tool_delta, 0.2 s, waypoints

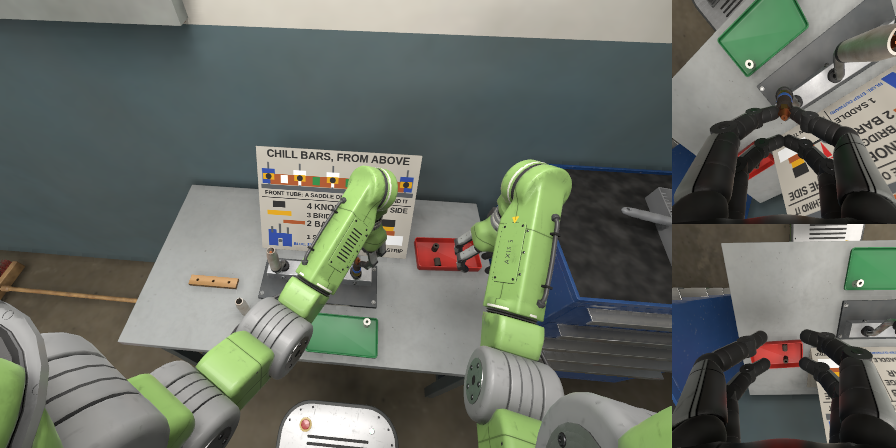R 318 625 333, 0 100 0, -100 0 8, 35, tips 18 -26 146, 18 26 146, -18 26 146, -18 -25 146. L 68 686 383, 0 100 0, -73 1 68, 9, tips 18 12 146, 18 -12 146, -18 -6 144, -18 6 144. Base. Head 5 55. Camera 1667, 0 82 57, 100 0 0

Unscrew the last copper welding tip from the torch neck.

R500500500500500500501t500500500i500500500m500500500r500500500 L499504500500500481491t500492497i499514494m500507496r500493497 B500500500 E500500
